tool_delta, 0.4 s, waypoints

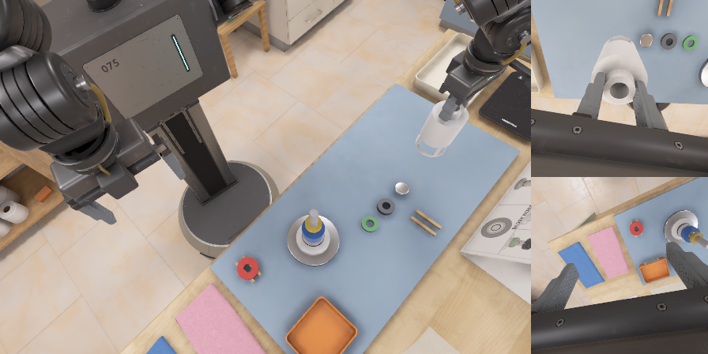R -237 410 195, 0 100 0, 82 0 57, 110. L 319 555 418, -1 100 0, -82 0 -57, 35. Base. Camera 840, -11 88 45, 99 12 0

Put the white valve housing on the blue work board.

R500500500 L504433567500500500493
